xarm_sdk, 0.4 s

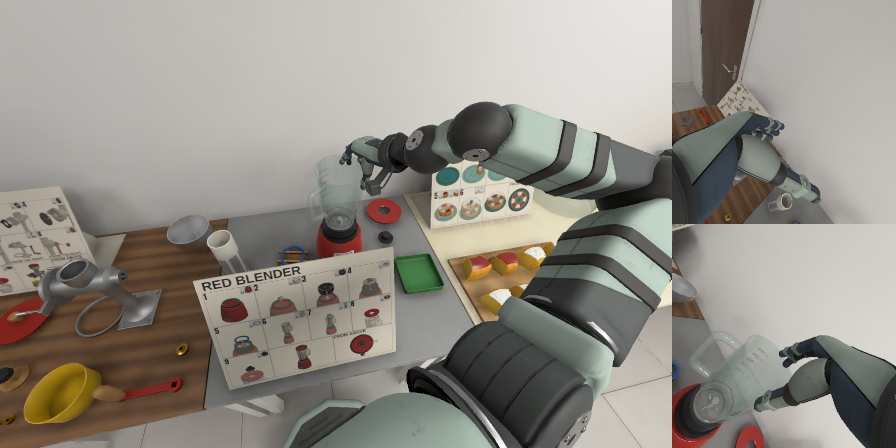R 492 -286 375, 35 4 -94, 93 9 35, 59, tips 12 3 106, 20 79 107, 5 71 108, -10 43 90. L 491 263 693, 55 -77 -33, -70 -64 32, 81, tips 13 10 103, 18 -89 104, 3 -89 105, -11 -90 102. Base. Head -28 49. Camera 122 -38 708, 58 -31 -75, -48 -88 0
right.set_servo_cartesian([492.0, -286.0, 374.9, 159.3, -0.1, 95.5])
right.set_gripper_position(624)
right.move_thumb(12.3, 3.4, 106.5)
right.move_index(20.0, 78.9, 107.3)
right.move_middle(5.1, 71.4, 108.2)
right.move_ring(-9.9, 42.8, 90.5)
left.set_servo_cartesian([491.2, 263.3, 693.2, 136.0, -62.7, -6.9])
left.set_gripper_position(850)
left.move_thumb(12.6, 10.3, 103.3)
left.move_index(17.7, -89.0, 104.3)
left.move_middle(3.4, -89.5, 105.3)
left.move_ring(-10.6, -90.1, 102.1)
base.move(0.0, 0.0, 0.0)
head.move(-28.5, 48.6)

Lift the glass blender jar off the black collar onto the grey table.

right.set_servo_cartesian([491.7, -286.1, 375.0, 159.3, -0.1, 95.5])
right.set_gripper_position(850)
right.move_thumb(12.3, -10.6, 102.9)
right.move_index(17.7, 89.1, 104.3)
right.move_middle(3.1, 89.4, 105.2)
right.move_ring(-10.3, 89.6, 101.8)
left.set_servo_cartesian([490.9, 263.1, 693.2, 136.0, -62.7, -6.9])
base.move(-0.1, 0.1, 0.0)
head.move(-28.4, 48.6)
